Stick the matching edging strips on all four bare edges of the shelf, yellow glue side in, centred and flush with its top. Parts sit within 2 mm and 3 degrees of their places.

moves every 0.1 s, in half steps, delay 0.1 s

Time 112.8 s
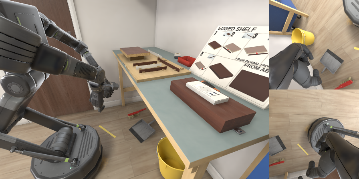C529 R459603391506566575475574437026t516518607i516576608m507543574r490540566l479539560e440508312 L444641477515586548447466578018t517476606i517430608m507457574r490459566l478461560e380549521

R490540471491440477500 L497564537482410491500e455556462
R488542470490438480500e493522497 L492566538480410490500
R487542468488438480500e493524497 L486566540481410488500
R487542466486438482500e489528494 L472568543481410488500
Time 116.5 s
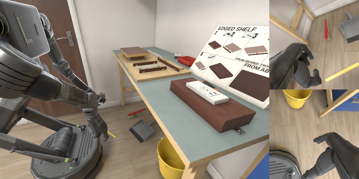C529 R448632366456588519580548464096t515488623i523602625m506606625r490540566l479539560e434523310 L412688501495600495439493421018t517476606i517430608m507457574r490459566l478461560e349576487

R500532500e493548487 L496536501e493540487
R498542500500500502500e496556489 L498542500e493548487
R498550500e496562491 L500550498e499552486
R500558500e496568493 L498558500e509554482
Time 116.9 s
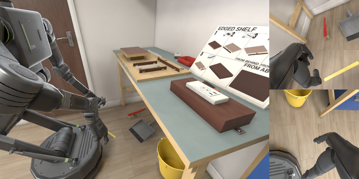C529 R447639366455587519579549464096t515488623i523602625m506606625r490540566l479539560e433531308 L411695501494600495439493421018t517476606i517430608m507457574r490459566l478461560e348582485

R500554500e498564492 L500554500500500502500e505552487
R500552500e500562492 L498550500e500552490
R498548500e502558491 L500546500e495550495
R498548500e502558491 L496548501e495550495
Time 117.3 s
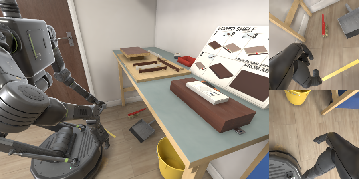C529 R447650365455587519579549464096t515488623i523602625m506606625r490540566l479539560e433543307 L411705501493600496439492421018t517476606i517430608m507457574r490459566l478461560e349592483

R498544500e502556489 L498544500e493550495
R500546500e502558489 L498546500e494550493
R500544502500500502500e502558491 L500544498e495550495
R498546500e502558491 L500548498e497550495
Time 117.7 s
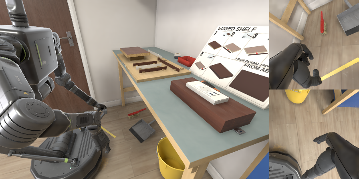C529 R447659365455587519579549464096t515488623i523602625m506606625r490540566l479539560e433554305 L410715501493600496440492421018t517476606i517430608m507457574r490459566l478461560e348602482

R498544502e504558491 L498546500e495550495
R498544500e504558491 L498544500e493550495
R500546500e504558491 L498546500e494550493
R500546500e504558489 L498546500e494550493
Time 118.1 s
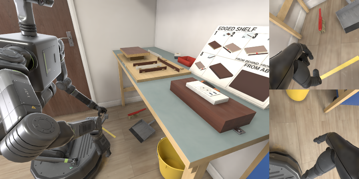C529 R447668366454587519579550464096t515488623i523602625m506606625r490540566l479539560e434565303 L410723500493600496440493421018t517476606i517430608m507457574r490459566l478461560e347611481

R500544500e504560489 L500544500e494550493
R500544500e504560489 L500544500500500500500e494550493
R498544500e504560489 L498544500e494550493
R498546500e504560491 L498546500e496550491
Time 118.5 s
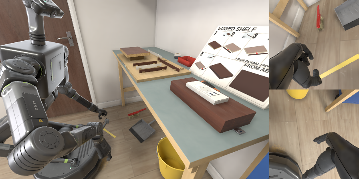C529 R447678365454587519579550464096t515488623i523602625m506606625r490540566l479539560e435579301 L410734500493600496440492421018t517476606i517430608m507457574r490459566l478461560e346623479

R498544502e504560491 L500544500e496550491
R500544500e504560491 L500544500e496550491
R500542500e504562489 L500544500e494552491
R500542500e504562489 L500544500e494552489
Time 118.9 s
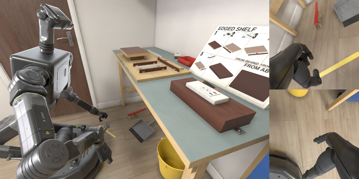C529 R447687365454587519579550464096t515488623i523602625m506606625r490540566l479539560e436591299 L410743500493600496440492421018t517476606i517430608m507457574r490459566l478461560e345633477

R500544500e502564489 L500546500e497552484
R500542502e502562489 L502542502e497552484
R500540500e502562489 L504540501e497550484
R502540500e502562489 L504540501e494552483
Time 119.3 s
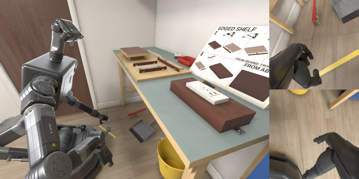C529 R447695366454587519579550464096t515488623i523603625m506606625r490540566l479539560e436600297 L410750501493600496440492421018t517476606i517430608m507457574r490459566l478461560e344641475

R500536502500500498500i501503499e502562487 L504536499e492550483
R502526502e499556486 L504528501500500498500e489544484
R502514502e496540489 L505516503e494532481
R502504500500500498500e494522493 L506506501501500496500e499518478
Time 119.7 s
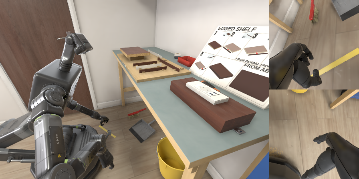C529 R448701366455587519579549464096t515488623i524603625m506606625r490540566l479539560e436612295 L411757501493600495440492421018t517476606i517430608m507457574r490459566l478461560e343650472

Re496508499 L506500501e505506483
R498500500 Le504502491
hold
hold
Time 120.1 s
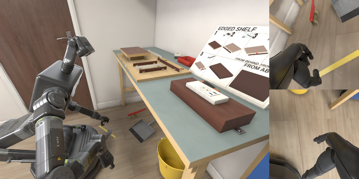C529 R448701366456588519580548464096t515488623i524604625m506606625r490540566l479539560e435614294 L412757501495600496439494421018t517476606i517430608m507457574r490459566l478461560e343652469

hold
hold
hold
hold
hold
hold
hold
hold
hold
hold
hold
hold
hold
hold
hold
hold
hold
hold
hold
hold
L500498500
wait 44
B507501500
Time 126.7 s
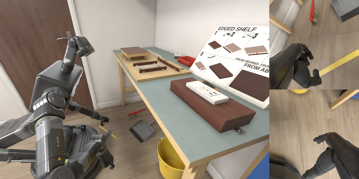C529 R448701366455588519580548464096t515488623i524604625m506606625r490540566l479539560e435614294 L412757501495600496440494421018t517476606i517430608m507457574r490459566l478461560e343652469

B517503500
B523504500
B518503500
hold
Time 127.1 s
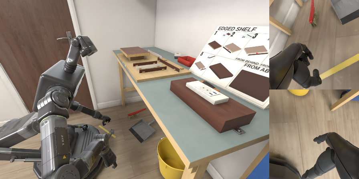C529 R455702368455587518580548464096t515488623i524604625m506606625r490540566l479539560e443614296 L418757503495600496440494421018t517476606i517430608m507457574r490459566l478461560e350652472

hold
hold
hold
hold
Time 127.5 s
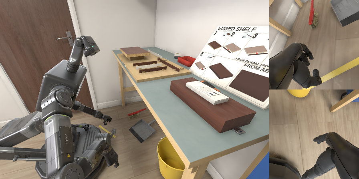C529 R455701368456588519580548464096t515488623i524604625m506606625r490540566l479539560e442614296 L419757503495600496439494421018t517476606i517430608m507457574r490459566l478461560e350652472

hold
hold
hold
L489530496502500502500t500499500i500502500e516508499
L478560492503500504500t500498500i500503499r500500499e532518497
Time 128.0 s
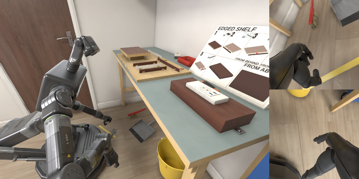C529 R455701368455588519580548464096t515488623i524604625m506606625r490540566l479539560e443614296 L419757503495600496440494421018t517476606i517430608m507457574r490459566l478461560e351653472

L471576488503500504500t500499500i500501500r500501500e545522499
L472572492503500504500e546522507
L478566492503502504500e550520516
L485558495e552520526
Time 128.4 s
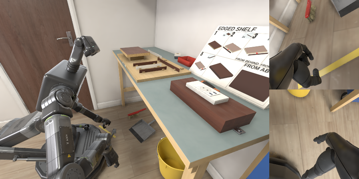C529 R455701368455588519580548464096t515488623i524604625m506606625r490540566l479539560e443614296 L414772501492600498440494421016t517475606i517431608m507457574r490460566l478461560e360657473

L493548497e553518528
L496540501
L498526502
hold
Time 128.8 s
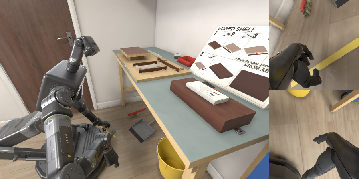C529 R455701368455588518580548464096t515488623i524604625m506606625r490540566l479539560e443614296 L412781501492600499439494421016t517475606i517431608m507457574r490460566l478461560e369660478

hold
hold
hold
hold
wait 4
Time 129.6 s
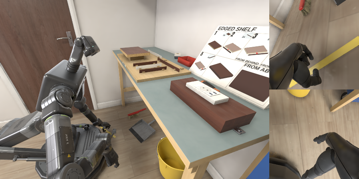C529 R455701368455588519580548464096t515488623i524604625m506606625r490540566l479539560e443614296 L412782501492600499439494421016t517475606i517431608m507457574r490460566l478461560e370660478

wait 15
L495510503502500502500
L491520506505500503500
L493524506
L496520503
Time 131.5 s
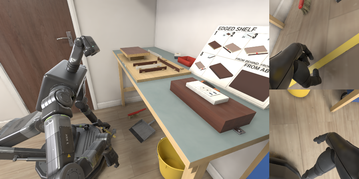C529 R455701368455588519580548464096t515488623i524604625m506606625r490540566l479539560e443614296 L411784502490600501439495421016t517475606i517431608m507457574r490460566l478461560e373661479

L498514502
L500510502
L500508502
L500506500
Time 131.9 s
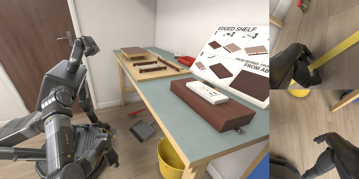C529 R455701368455588519580548464096t515488623i524604625m506606625r490540566l479539560e443614296 L411787502490600501439495421016t517475606i517431608m507457574r490460566l478461560e383662481

hold
L500500500
hold
hold
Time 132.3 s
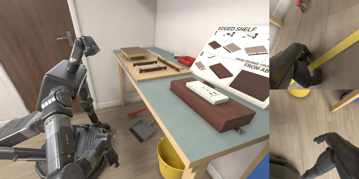C529 R455701368455588519580548464096t515488623i524604625m506606625r490540566l479539560e443614296 L411788502490600501439495421016t517475606i517431608m507457574r490460566l478461560e385663480

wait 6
L500500502
hold
hold
hold
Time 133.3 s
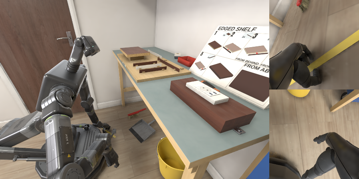C529 R455701368455588519580548464096t515488623i524604625m506606625r490540566l479539560e443614296 L411788503490600501439495421016t517475606i517431608m507457574r490460566l478461560e387663481

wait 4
L500498500
hold
L500498500
hold
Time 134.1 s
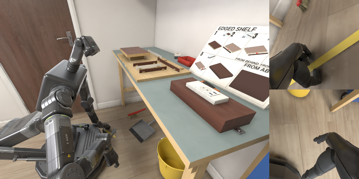C529 R455701368455588519580548464096t515488623i524604625m506606625r490540566l479539560e443614296 L411788502490599501439495421016t517475606i517431608m507457574r490460566l478461560e386663481

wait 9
L500500498
L499502496
hold
hold
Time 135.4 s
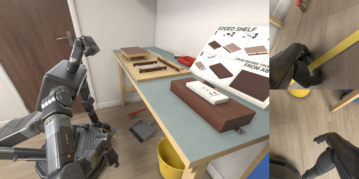C529 R455701368455588519580548464096t515488623i524604625m506606625r490540566l479539560e443614296 L411788502490600501439495421016t517475606i517431608m507457574r490460566l478461560e388663480

L500500498i500501500
hold
hold
hold
hold
Li500500501
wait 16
Li500500501
Li500500502
hold
hold
L497502495498500502500
L494504493496500503500
L494504493495500503500
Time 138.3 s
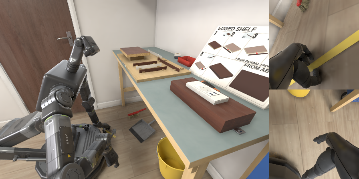C529 R455701368455588519580548464096t515488623i524604625m506606625r490540566l479539560e443614296 L411788503490599501439495421016t517475606i517432607m507457574r490460566l478461560e390663480

L494506493495500505500
Li500499502
Le520500496
hold
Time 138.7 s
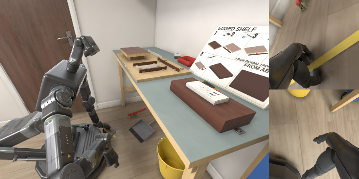C529 R455702368455588519580548464096t515488623i524604625m506606625r490540566l479539560e443614296 L411788503489599500440493421016t517475606i517432606m507457574r490460566l478461560e390663480

hold
Li499499504
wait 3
Lt500495500i500504502
hold
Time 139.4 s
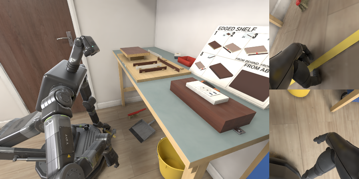C529 R455702368455588519580548464096t515488623i524604625m506606625r490540566l479539560e443614296 L411788503489599500440494421016t517475606i517432606m507457574r490460566l478461560e391663480

Li500504501
Li500504501
Lt500499500
Lt500498500
Lt500498500
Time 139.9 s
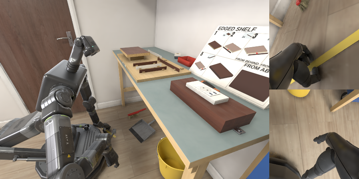C529 R455701368455588519580548464096t515488623i524604625m506606625r490540566l479539560e443614296 L411788503489599500440494420009t517469606i517433606m507457574r490460566l478461560e392663480

Lt500497500
hold
Lt501502500i500500501
Lt500500499i500502500m500499499r500499499l500500499
Lt501496497i501505499m500500497r500500497l501500497
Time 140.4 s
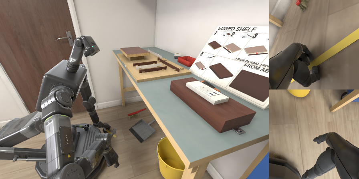C529 R455701368455588519580548464096t515488623i524604625m506606625r490540566l479539560e443614296 L411788503489599500440494420007t517467606i517433606m507457574r490460566l478461560e392663480

Lt501494497i501507499m500500497r500500497
Lm500500497r500500497l501499497
Lm500500497r500500497l501499497
Lt500499500i500504500m500500497r500500497
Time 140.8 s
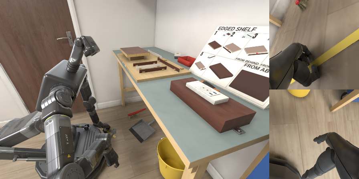C529 R455701368455588519580548464096t515488623i524604625m506606625r490540566l479539560e443614296 L411789502489599500440493421001t518463603i518437605m507457570r490460563l479461556e392663480

Lt500499500m500500497r500500497l500500498
Lt500498500i501504500m500500497r500499497l500500498
Lt500498500i500504501m500500497l500500498
Lm500500497r500499498l500499498
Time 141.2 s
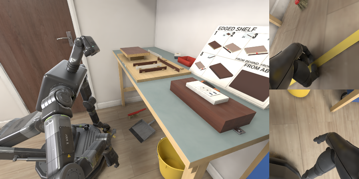C529 R455701368455588519580548464096t515488623i524604625m506606625r490540566l479539560e443614296 L411789502488599499440492421000t518461603i519439604m507457566r490460559l479460553e392663480

Lt500501501i500501502m500499498r500499499l500499499
Lm500499501r500499500l500499501
Lm500500502r500499501l500500502
Li500501502
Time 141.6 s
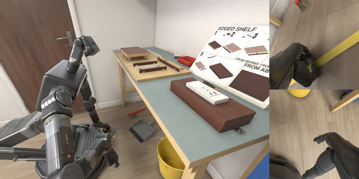C529 R455701368455588519580548464096t515488623i524604625m506606625r490540566l479539560e443614296 L411789502488599499440493421000t518461604i519440605m507456566r490458558l478459553e392663480

Lt500500501i500502501m500500501
Lt500499500m500499499r499500499l500500499
Lm500499498r499499498l500499498
Lt500500501m500500499r500500499l500500499
hold
hold
Li500501502
hold
hold
hold
Lt500501501m500500501r500500501
Li500500502l501500501
hold
Lm500500501
Lr500500501
Lm500500501
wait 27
R519502523505498515500t500510502i500495501m500495500 L497498495502500500500e485500497
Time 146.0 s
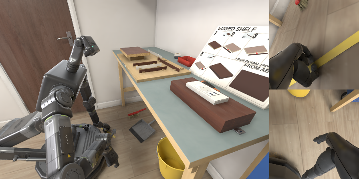C529 R455701368455588519580548464096t515488623i524604625m506606625r490540566l479539560e443614296 L411789502489599500440493421000t518461604i519441605m507456567r490458559l479459553e392663480

R540506545512496530500t500515501i500490500m500490500 L499494496505500497500e471500498
R557506560516494538500t500515501i500490500m500488500 L502494498t500502501m500500501l500500501e475500497
R557504560516494540500t500511500m500488500 Lt499508502i499497501m500500506r500501503l500501503e485500499
R558504562516494540500t500511500i500493499m500488500 L500494498t499514502i499491501
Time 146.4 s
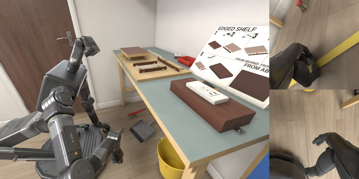C529 R463703378436574524568568471073t515504624i524592626m506593625r490540566l479539560e452619304 L411788502490599502440495420002t518464606i518440607m507456568r490458560l479460555e387663480

R558506562516494540500t500513500i500489500m500488500 L495490495t499513502i499492501m500500506
R558508562516494540500t500512500i500489500m500488500 Lt499511502r500500502l500500502
R557508560516496538500t500510500i500488500m500488500 L498494500t499506499
R555510560516496540500t500507500i500488500m500489500 Lr500500502l500500502
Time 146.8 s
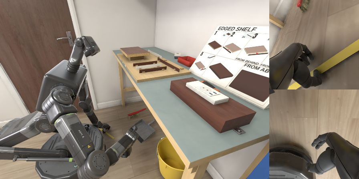C529 R474703390418551528548586482045t515519625i524579626m506578625r490540566l479539560e462625319 L411787501490599502440495420020t517479608i517432608m507456574r490459563l478460557e382662480

R549510561516494538500t500501500i500498500m500498500 Lt500500498r500500502
R544510564515494532500i500499500m500499500 L498498500t500498499
R534510565511496524500t500500499i500498500m500499500 Lt500497499r500501502l501500501
R520512567507498513500t500505499i500494499m500496499r500500499l500500499 Lt500497499
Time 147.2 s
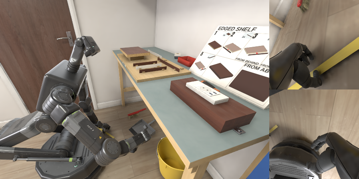C529 R483705402408528528527596492038t515520624i524574626m506573625r490540566l479539560e470632339 L411787502490599502440495420019t517478606i517432608m507456574r490459565l478460559e381662480

R507516572t500502500i500498500m500498500r500500501l500499500 Lt500497500l500501501
R491520577498500492500t500502500i500499500m500499500r500500501 Lt500497500
R482524581495500485500t500505499i500497499m500497499r500500498l500500499 Lt500497500
R476526584494500481500t500501500i500499500m500499500r500500499l500501500
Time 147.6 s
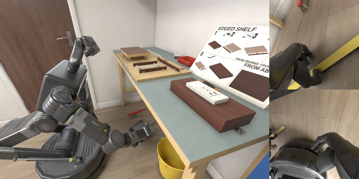C529 R482709417409530528529595492031t515524624i524570625m506570625r490540566l479539559e471635352 L411787502490599502440495420016t517474605i517432608m507456574r490460566l478461560e381662480

R475526585494500481500t500499500i500501500r500500501
R475522585494500481500m500502501r500500501l500500501
R478518582494500483500m500501500r500500501
R487510556496500489500
